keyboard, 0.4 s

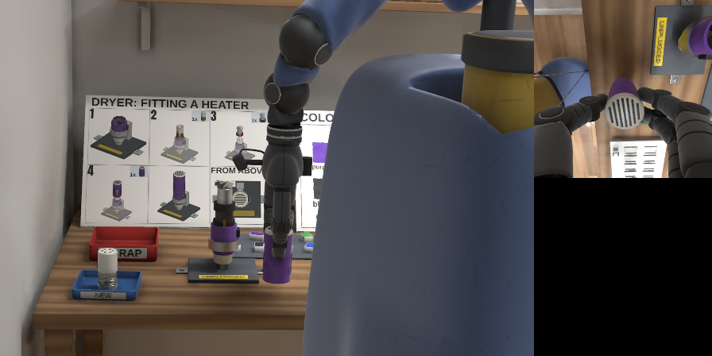R 40 481 1474, -1 100 1, -2 -1 100, 39, tips 0 -32 176, 15 30 177, -15 29 177. Camera 584, 1 24 97, 100 -4 0

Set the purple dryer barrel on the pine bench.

> d3 f32 s4 x15
